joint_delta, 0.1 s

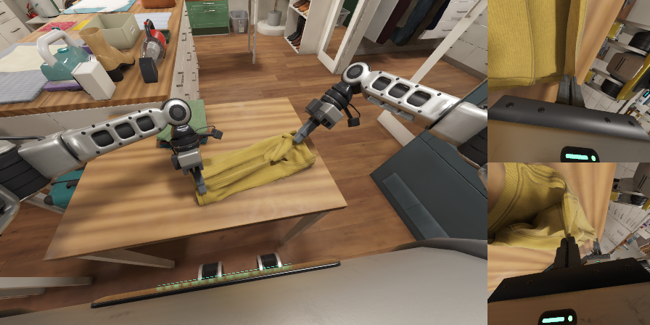R joints 60 54 -66 80 118 -87 126, 437 -224 896, -26 65 -71, -89 12 44, 2. L joints 64 29 -81 94 100 -96 -14, 331 79 850, -53 -12 -84, -82 -18 55, 2. Torso joints 404. Base. Head -8 55. Camera 111 -10 1266, 57 -8 -82, -14 -99 0

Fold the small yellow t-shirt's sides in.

R515466485449496482568498 L495493503470515491478498 B500500500
